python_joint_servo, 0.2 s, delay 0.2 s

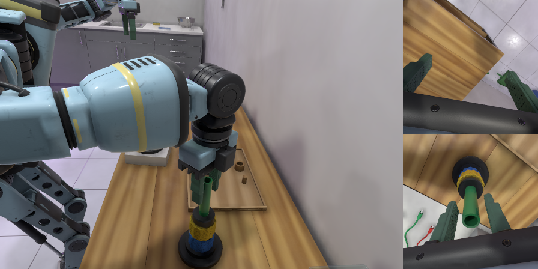R joints 103 93 -82 99 -89 92 -108, 363 -586 182, 1 0 -100, 92 40 1, 40. L joints 117 38 -65 112 -72 115 -101, 397 172 356, 0 0 -100, 0 100 0, 110. Torso joints 466. Base. Camera 174 -893 518, 42 76 -50, 89 -45 7
right.servo_j([1.795, 1.626, -1.426, 1.722, -1.558, 1.604, -1.886])
right.gripper.move(0.040)
left.servo_j([2.037, 0.665, -1.131, 1.948, -1.253, 2.006, -1.763])
left.gripper.move(0.110)
torso.move(0.466)
base.move(0.000, 0.000, 0.000)

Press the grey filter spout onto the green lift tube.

right.servo_j([1.837, 1.575, -1.345, 1.711, -1.547, 1.727, -1.846])
right.gripper.move(0.062)
left.servo_j([2.037, 0.665, -1.131, 1.947, -1.254, 2.006, -1.764])
